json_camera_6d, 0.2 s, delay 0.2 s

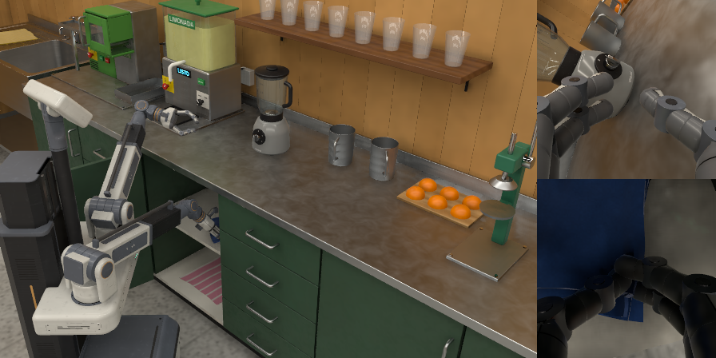R -230 252 2701, 48 54 69, 56 42 -71, 0, tips 0 -5 142, 12 0 141, -12 9 145. L -324 -232 2541, 94 30 -16, -30 95 1, 20, tips 0 19 146, 12 -18 146, -12 -18 146. Camera 2073, 1 -87 -49
{"right": {"position": [-0.230, 0.252, 2.701], "rotation": [0.673, -0.732, 0.106, 0.565, 0.416, -0.712], "gripper": 0.000, "thumb": [0.000, -0.005, 0.142], "index": [0.012, 0.000, 0.141], "middle": [-0.012, 0.009, 0.145]}, "left": {"position": [-0.324, -0.232, 2.541], "rotation": [-0.154, -0.034, -0.987, -0.301, 0.954, 0.014], "gripper": 0.020, "thumb": [0.000, 0.019, 0.146], "index": [0.012, -0.018, 0.146], "middle": [-0.012, -0.018, 0.146]}}

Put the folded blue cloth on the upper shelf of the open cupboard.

{"right": {"position": [-0.229, 0.243, 2.696], "rotation": [0.673, -0.731, 0.107, 0.565, 0.416, -0.713], "gripper": 0.000, "thumb": [0.000, 0.010, 0.135], "index": [0.012, -0.006, 0.139], "middle": [-0.012, -0.007, 0.139]}, "left": {"position": [-0.324, -0.232, 2.540], "rotation": [-0.154, -0.034, -0.987, -0.301, 0.954, 0.015], "gripper": 0.020, "thumb": [0.000, 0.020, 0.146], "index": [0.012, -0.018, 0.146], "middle": [-0.012, -0.019, 0.147]}}
